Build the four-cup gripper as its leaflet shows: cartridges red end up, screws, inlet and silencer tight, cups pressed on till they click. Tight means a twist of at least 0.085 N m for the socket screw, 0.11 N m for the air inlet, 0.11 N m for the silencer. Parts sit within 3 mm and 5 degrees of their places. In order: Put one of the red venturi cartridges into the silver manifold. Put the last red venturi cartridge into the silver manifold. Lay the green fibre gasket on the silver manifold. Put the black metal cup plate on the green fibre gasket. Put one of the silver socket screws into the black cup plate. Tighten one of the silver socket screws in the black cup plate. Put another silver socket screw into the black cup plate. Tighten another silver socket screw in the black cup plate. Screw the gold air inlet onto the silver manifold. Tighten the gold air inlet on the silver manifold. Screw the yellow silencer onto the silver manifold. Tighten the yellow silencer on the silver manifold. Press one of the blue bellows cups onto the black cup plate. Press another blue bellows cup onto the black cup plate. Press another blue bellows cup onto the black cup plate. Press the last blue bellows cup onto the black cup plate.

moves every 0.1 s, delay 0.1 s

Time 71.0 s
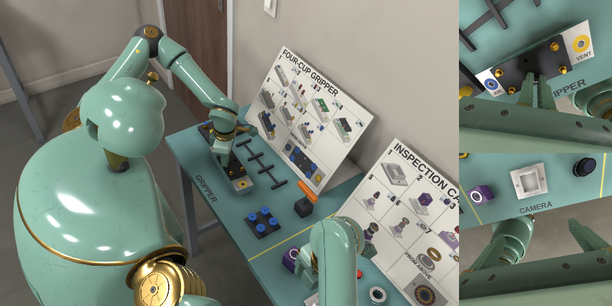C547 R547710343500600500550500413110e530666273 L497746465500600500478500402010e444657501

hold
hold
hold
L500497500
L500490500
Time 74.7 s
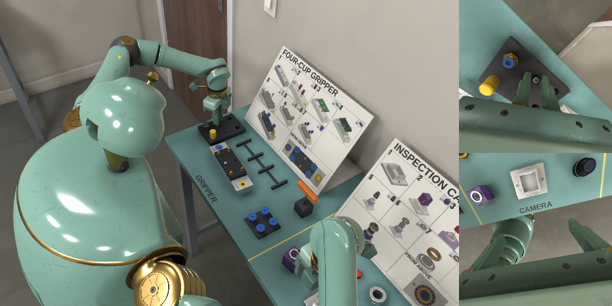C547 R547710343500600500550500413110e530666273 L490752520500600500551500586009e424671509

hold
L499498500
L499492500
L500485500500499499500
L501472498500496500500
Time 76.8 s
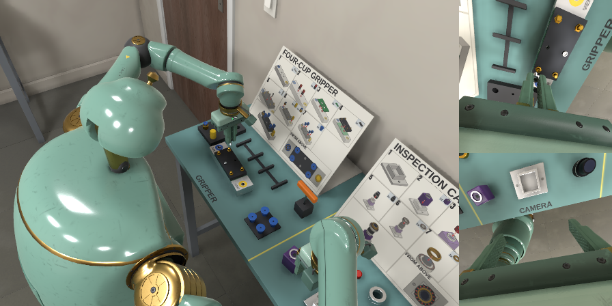C547 R547710343500600500550500413110e530666273 L502736478500600501427500431009e436670506

L507500473499448500500
L505504481500462500500
L503507489500478500500
L501505495500490499500
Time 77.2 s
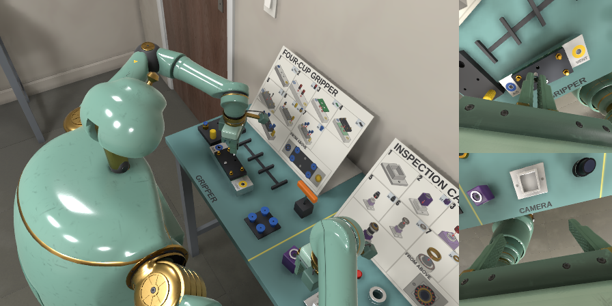C547 R547710343500600500550500413110e530666273 L504737469500600501475501403009e442674505

hold
L499500500
hold
hold
L500504500
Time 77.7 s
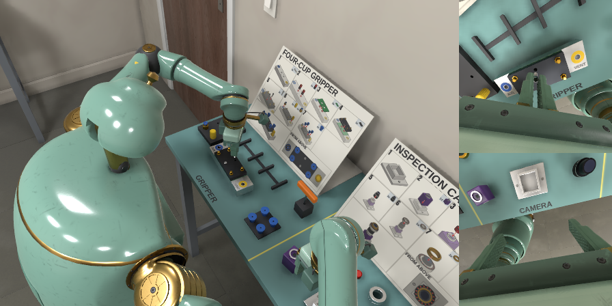C547 R547710343500600500550500413110e530666273 L504738469501600501478501402009e442675505

L500508500
L500512500
L500513500
L500514500e501512499
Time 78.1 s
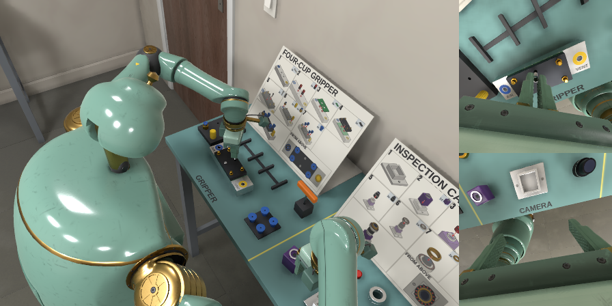C547 R547710343500600500550500413110e530666273 L505742469500600501478501402009e442677505

L500513500500500500500e501513499
L499508500
hold
hold
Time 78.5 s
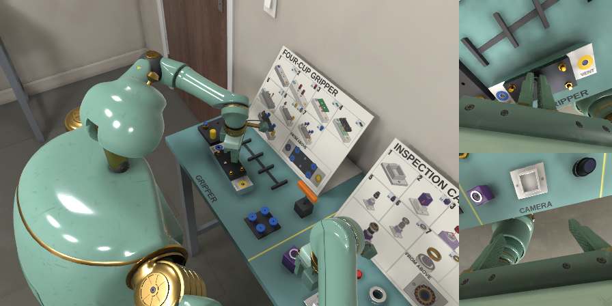C547 R547710343500600500550500413110e530666273 L505746469500600501478501402009e442681504

L499501500500525500500
L499501500500549501500
L499501500500560501500
L499501500500560500500
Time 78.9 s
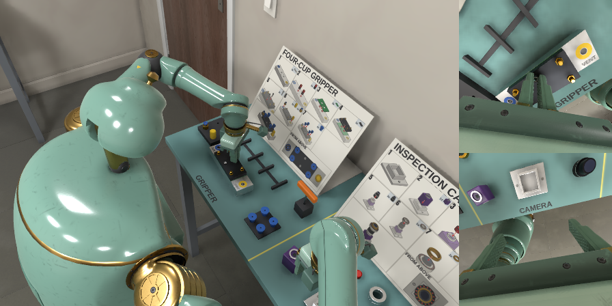C547 R547710343500600500550500413110e530666273 L505746469500600500438500422009e443678504

L499501499500561500500
L499501499501562500500
L499501499501561500500e504487498
L499501499501561501500
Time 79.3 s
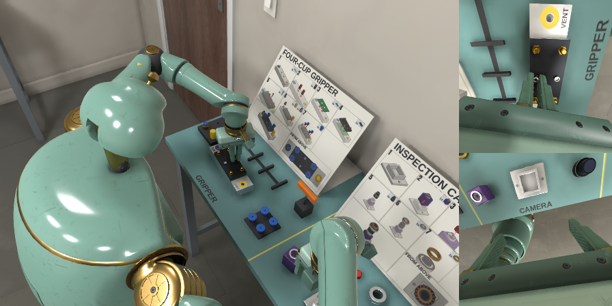C547 R547710343500600500550500413110e530666273 L505746469501600500400501498009e444674504

L498501499500561501500
L498501499500561501500
L498500499500562500500
L498500499500562500500
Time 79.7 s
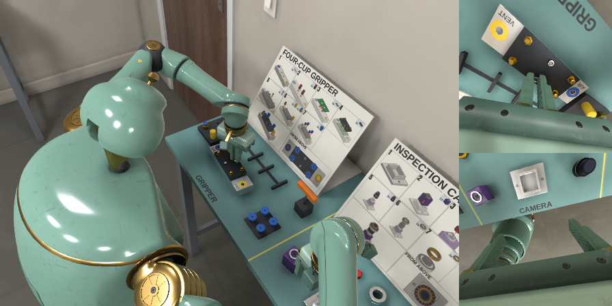C547 R548711343500600500550500413110e530666273 L505746469500600500435500576009e445670503

L498500499501561501500
L498500499501561501500
L497500500500560501500e503489497
L497500500500560501500
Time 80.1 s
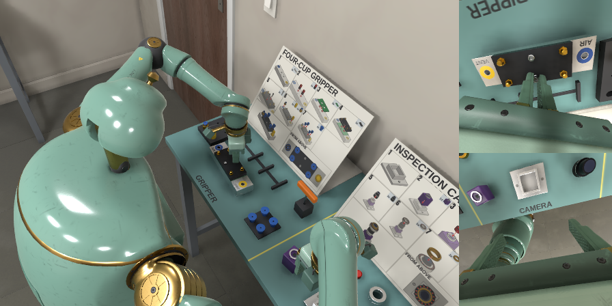C547 R548710343500600500550500413110e530666273 L505746469501600500517500598009e446666502

L497500500501561501500
L498500500501561500500
L498500500500561500500
L498500500501561501500
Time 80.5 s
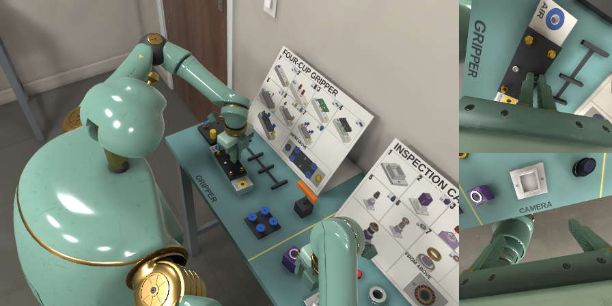C547 R548711343500600500550500413110e530666273 L505746469501600500587499550009e446663502

L498500500501561501500
L498500501501561501500
L498500501500561501500
L498500501501561501500e502490497
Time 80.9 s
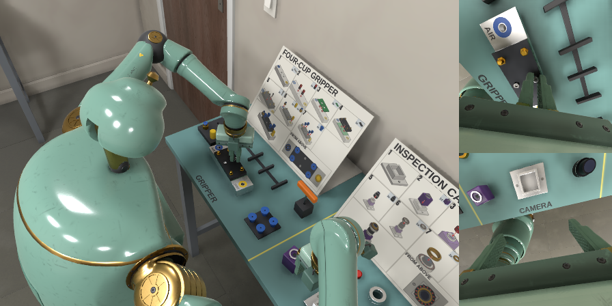C547 R547711343500600500550500413110e530666273 L505746469501600500593500464009e447660501

L498500501501561500500
L498500501501560500500
L498500501501560501500
L498500500501557501500
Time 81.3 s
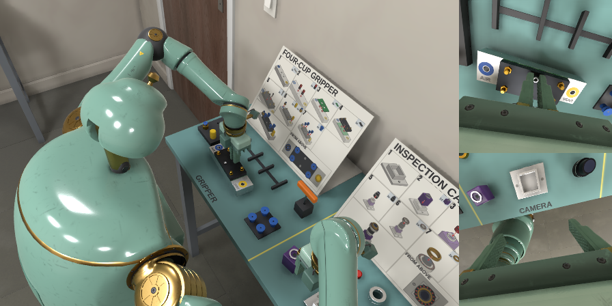C547 R548710343500600500550500413110e530666273 L505746469501600500532499405009e448657500

L498500500501537501500
hold
hold
hold
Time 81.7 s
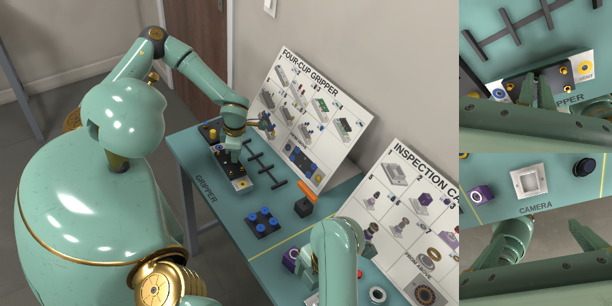C547 R548711343500600500550500413110e530666273 L505746469500600500488500401009e448657499

L498500500500500500510
hold
hold
hold
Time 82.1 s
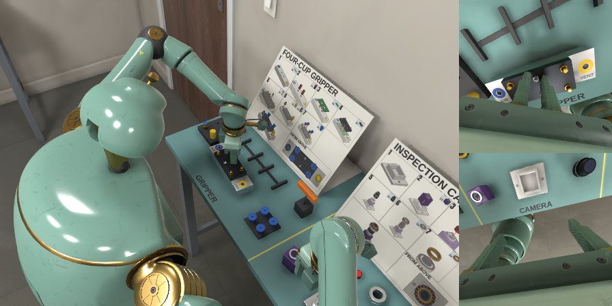C547 R547710343500600500550500413110e530666273 L504746469500600500488500401019e448657500

L501498500500486500500
L501497500500463500500
L501497500500446500500
L500498500500440500500e499502501
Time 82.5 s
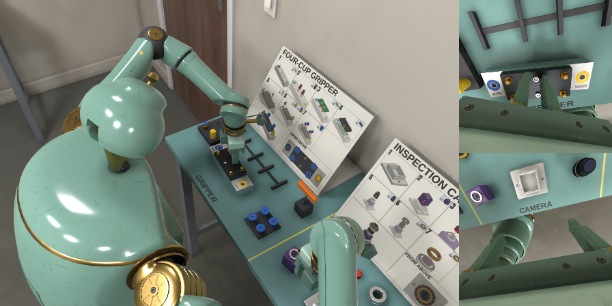C547 R547710343500600500550500413110e530666273 L504745469500600501533500406019e448658500

L500499499499440500500
L500499499499440500500
L499500500500440500500
L500500500500440499500
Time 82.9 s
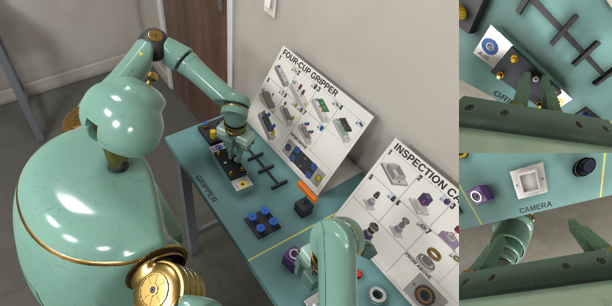C547 R547711343500600500550500413110e530666273 L505745469499600500594501465019e447660500

L499500499500439499500
L499500500500439500500e498504502
L500500500500440500500
L501499500500439499500
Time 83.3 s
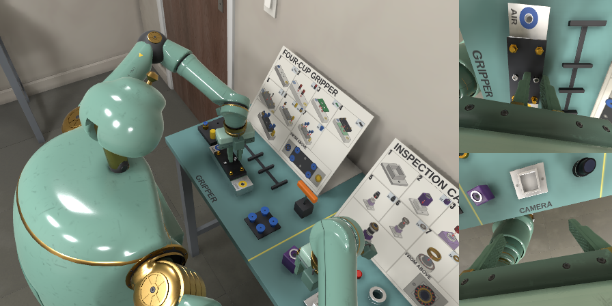C547 R547710343500600500550500413110e530666273 L505745469500600500587500550019e447662501

L499499500500439499500
L499500500499439499500
L500500500499440500500
L500500499500440500500
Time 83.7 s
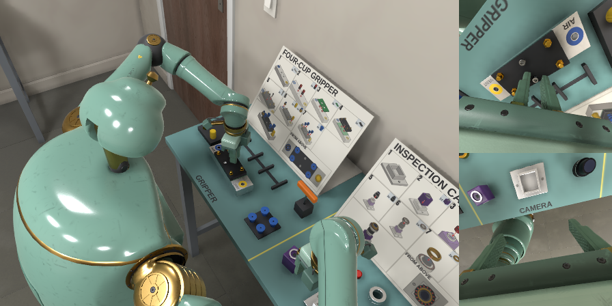C547 R547710343500600500550500413110e530666273 L505745469500600500517500599019e445666503

L499499499500439500500e500507501
L499500499500440500500
L500500500500440500500
L500500500500440500500
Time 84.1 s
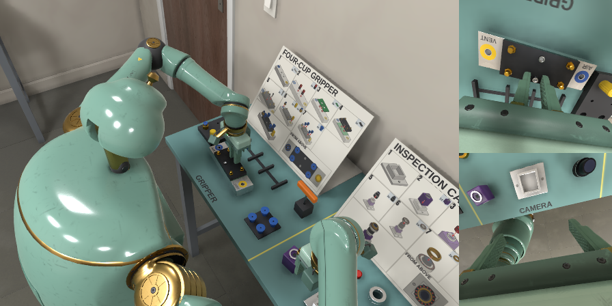C547 R547710343500600500550500413110e530667273 L505745469500600500435500576019e445669503

L499499500500440500500
L499500500500440500500e498507501
L500500500500439499500
L500500500500440499500
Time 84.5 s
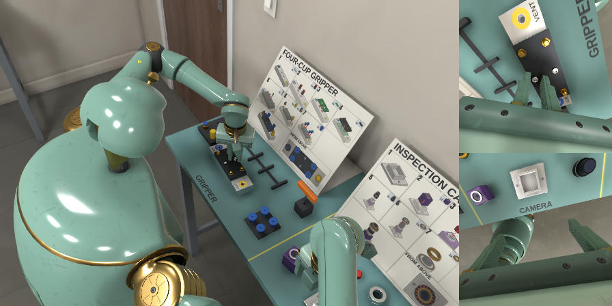C547 R547710343500600500550500413110e530666273 L505745469500600500400500498019e444673504

L499500500500440500500
L500500500500440500500
L500501499499439500500
L499501499499439500500e498509501
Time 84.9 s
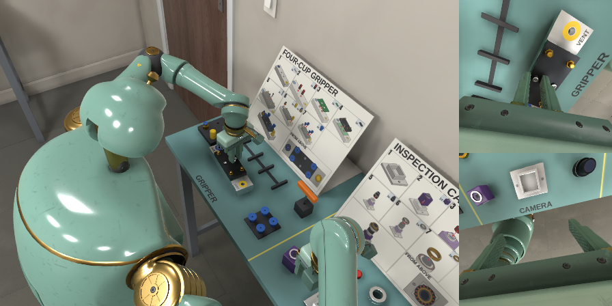C547 R547710343500600500550500413110e530666273 L505746469500600500438500421019e443678504

L499500500500453500500
L500499500500477500500
L500499500500494500482
hold
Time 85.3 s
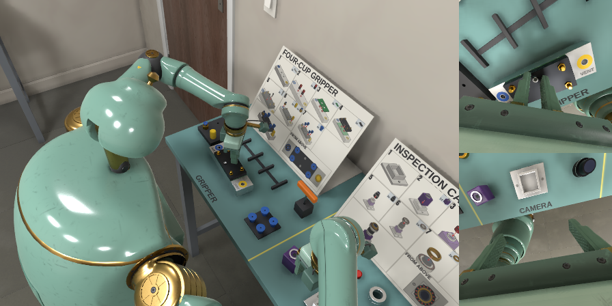C547 R547710343500600500550500413110e530666273 L505746469500600500477500403009e443680504

L499500500500500500500
hold
L499500500500513500500
L499500499500537500500
L499500499500554500500
